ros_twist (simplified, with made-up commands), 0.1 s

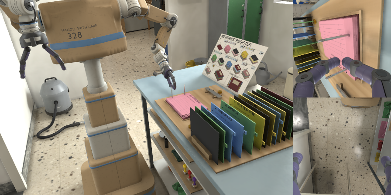R 469 -217 393, 0 0 -100, 0 100 0, 126, tips 0 -74 146, 0 74 147. L 240 419 72, 84 -1 -54, -54 6 -84, 2, tips 0 8 144, 0 -11 146. Base. Camera 1414 -106 679, -85 25 -46, 33 94 -10

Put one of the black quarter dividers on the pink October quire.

right_twist: {linear: {x: 0.000, y: 0.000, z: 0.000}, angular: {x: 0.00, y: 0.00, z: 0.00}}
right_gripper: {position: 0.126}
right_thumb: {thumb_x: 0.000, thumb_y: 0.000, thumb_z: 0.000}
right_index: {index_x: 0.000, index_y: 0.000, index_z: 0.000}
left_twist: {linear: {x: 0.039, y: -0.007, z: 0.164}, angular: {x: 0.81, y: -0.18, z: -0.53}}
left_gripper: {position: 0.007}
left_thumb: {thumb_x: 0.000, thumb_y: 0.012, thumb_z: 0.002}
left_index: {index_x: 0.000, index_y: 0.000, index_z: 0.000}
cmd_vel: {linear: {x: 0.000, y: 0.000}, angular: {z: 0.00}}
